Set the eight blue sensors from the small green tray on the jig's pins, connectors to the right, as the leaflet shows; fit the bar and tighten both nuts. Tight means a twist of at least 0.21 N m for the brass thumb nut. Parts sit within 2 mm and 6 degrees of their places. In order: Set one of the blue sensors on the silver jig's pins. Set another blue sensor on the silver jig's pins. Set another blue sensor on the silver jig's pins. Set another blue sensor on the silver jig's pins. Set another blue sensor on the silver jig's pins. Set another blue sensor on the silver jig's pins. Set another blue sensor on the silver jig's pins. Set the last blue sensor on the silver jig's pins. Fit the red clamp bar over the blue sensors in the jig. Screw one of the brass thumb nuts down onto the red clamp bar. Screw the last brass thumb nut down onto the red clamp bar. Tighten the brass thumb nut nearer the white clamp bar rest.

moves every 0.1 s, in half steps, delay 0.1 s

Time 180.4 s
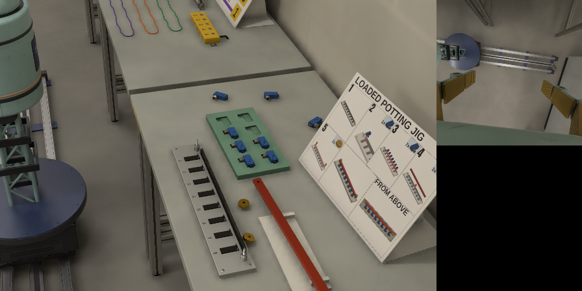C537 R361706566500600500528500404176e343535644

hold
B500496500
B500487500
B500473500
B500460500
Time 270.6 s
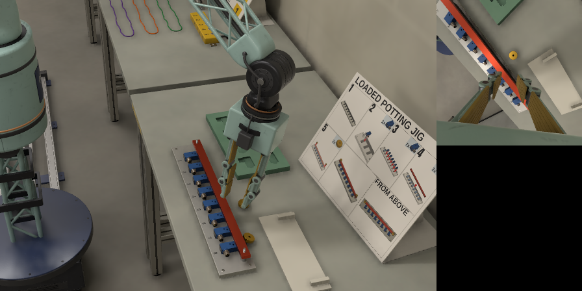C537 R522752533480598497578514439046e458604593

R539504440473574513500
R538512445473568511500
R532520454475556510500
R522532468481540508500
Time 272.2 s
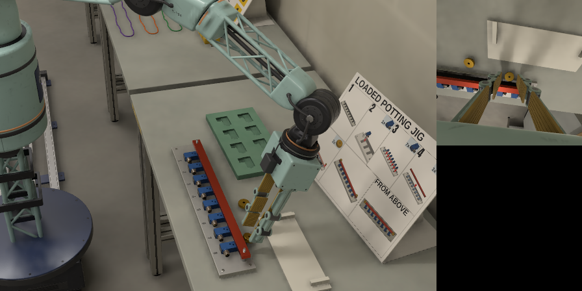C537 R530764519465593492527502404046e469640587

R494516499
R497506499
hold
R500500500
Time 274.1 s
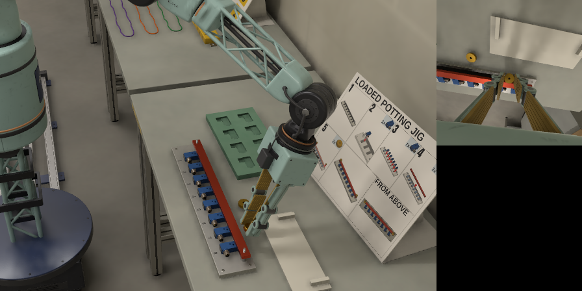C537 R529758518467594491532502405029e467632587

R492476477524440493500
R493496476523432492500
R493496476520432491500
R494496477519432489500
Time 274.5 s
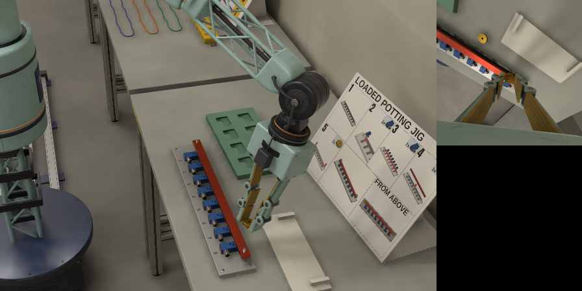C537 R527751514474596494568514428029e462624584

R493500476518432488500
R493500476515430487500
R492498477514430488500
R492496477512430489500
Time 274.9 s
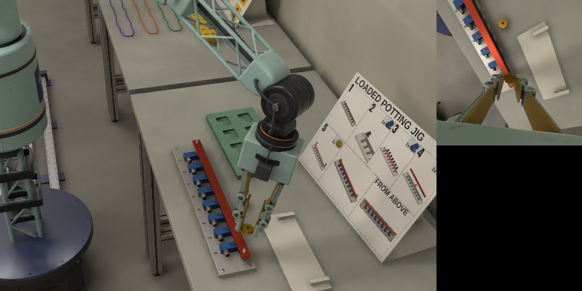C537 R526751509484599496595515474029e457619580

R492500477511432488500
R494500477510432486500
R493500476508432487500
R494502480507438488500
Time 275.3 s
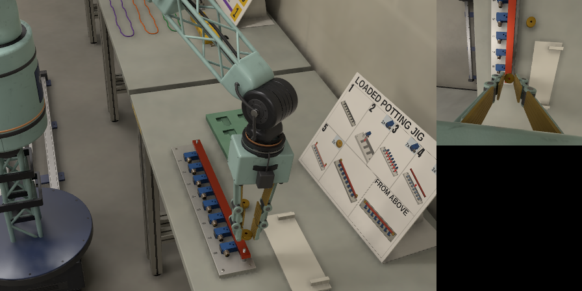C537 R524751504493600498596507526029e451615576

R496512486503456491500
R497518492501476494500
R499516496
R500508500
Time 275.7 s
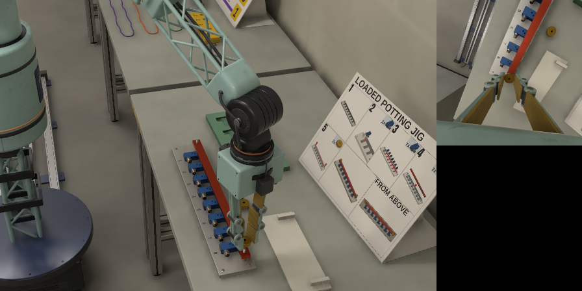C537 R523753501500600500582500557029e448614573

hold
hold
hold
hold
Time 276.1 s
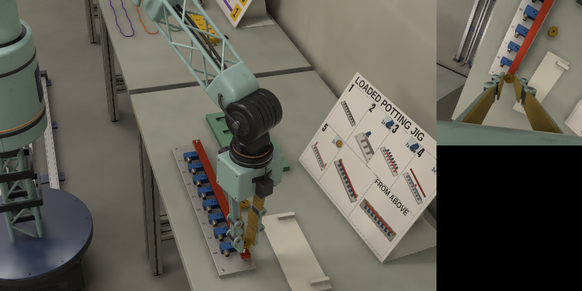C537 R523754501500600500582500557029e448615573

R502504499
R502508499
R502510499
R500508500
R500508500499500498500
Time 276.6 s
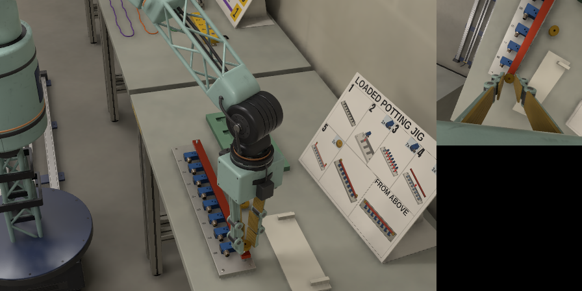C537 R524756501500600500582500557029e448616572

R498508501499504498500
R500504500500534500500
R500502500502566499500
R500502500502582499500
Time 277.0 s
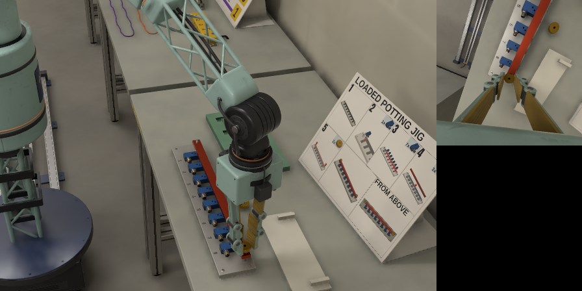C537 R524757501500600499588500548029e448616572

R501502502500584500500
R501502502500584500500
R501502502500584500500
R501502502502582499500
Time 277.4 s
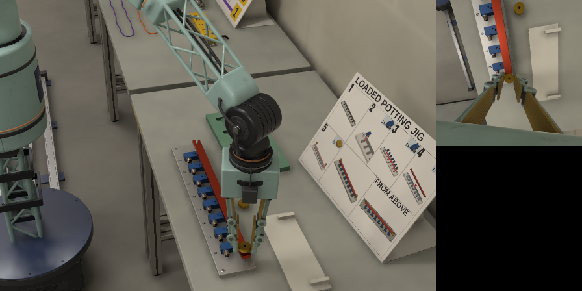C537 R523757500500600500598500480029e448616572

R501502502502582499500
R501502502502584499500
R501502502500584500500
R501502502500584500500
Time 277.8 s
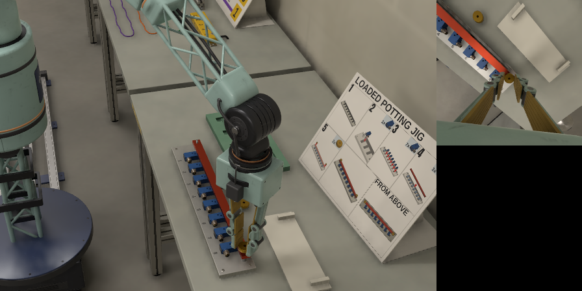C537 R523757501500600500574500432029e448616572

R503502501500582500500
R503502501500582500500
R503502501501584497500
R503502501501584497500
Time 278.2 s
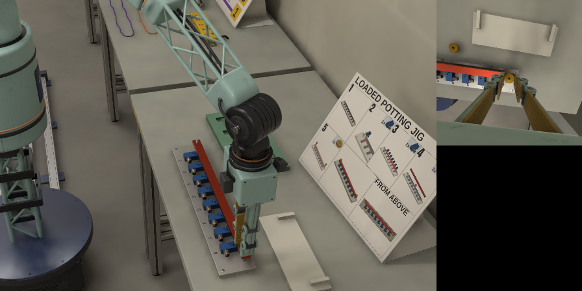C537 R523757501500600500520500402029e448616572

R503502501500584500500
R503502501500584500500
R503502501502582499500
R502502499501582497500
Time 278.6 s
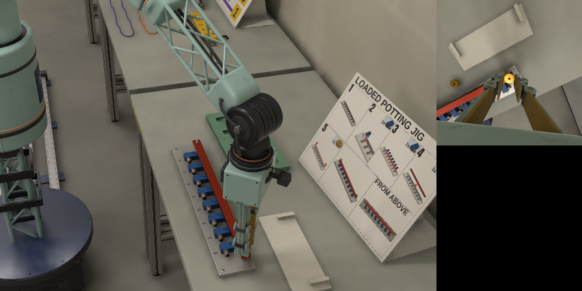C537 R523757501499600500458499409029e448616572

R502502499500582500500
R502500499499584498500
R502500499499584498500
R502500499502584499500
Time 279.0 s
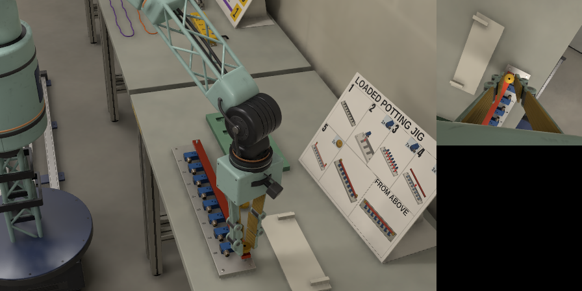C537 R523757501500600500413500451029e448616572

R502500499502584499500
R502500499499584498500
R502500499499584498500
R502500499500582500500
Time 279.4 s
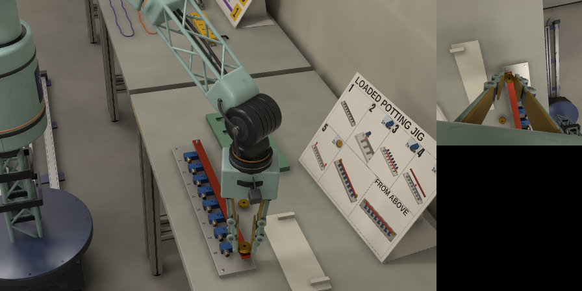C537 R523757501500600499402500520029e448616572

R500500500502582499500
R500500500499584498500
R499500498500584500500
R500500500500582500500
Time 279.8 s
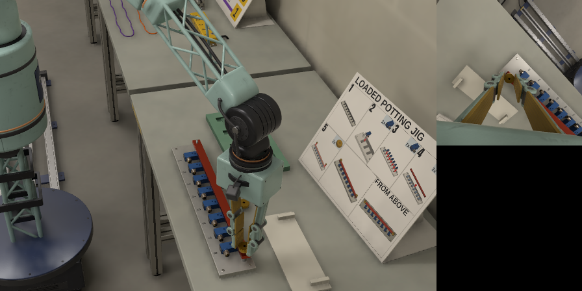C537 R524757501500600500427500568029e448616572

R500500500499582498500
R500500500499584498500
R500500500500584500500
R500500500500582500500
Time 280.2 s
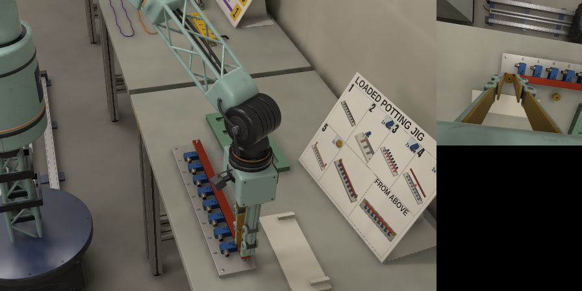C537 R524757501501600500480500598029e448616572

R500500500500582500500
R500500500500584500500
R500500500500562500500
R500500500500528500500
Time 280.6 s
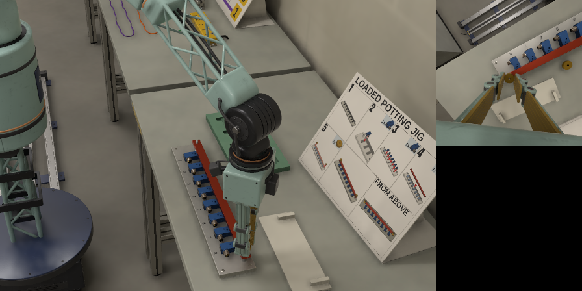C537 R524757501500600500541500591029e448616572

hold
hold
R500502500500496500515
R500504500500486500508
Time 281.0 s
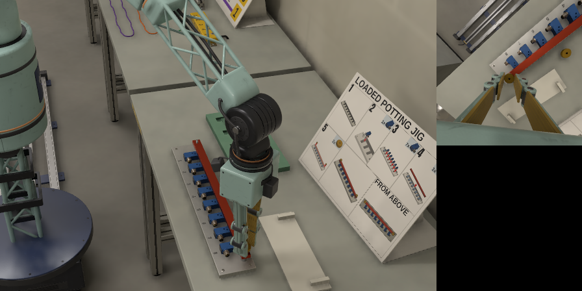C537 R524757501500600500552500585029e448616572

R500506500500460500500
R500504500500434500500
R500500500500422500500
R500498500500420500500
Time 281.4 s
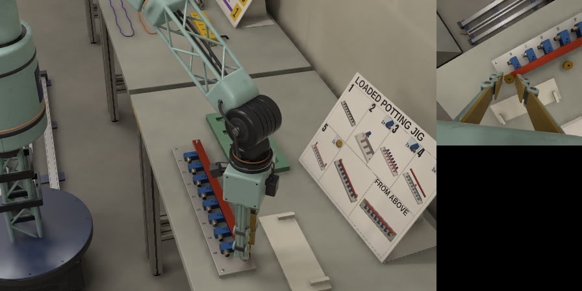C537 R524758501500600500519500598037e448617572

R500500500500420500500
R500500500500418500500
R500500500500420500500
R500500500500420500500
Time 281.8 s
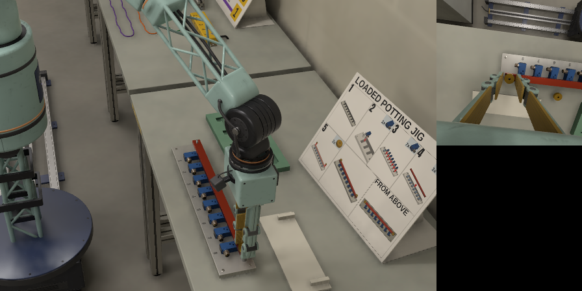C537 R524758501500600500467500594037e448616572

R500500500500420500500
R500500500500420500500
R500500500500420500500
R500500500500420500500
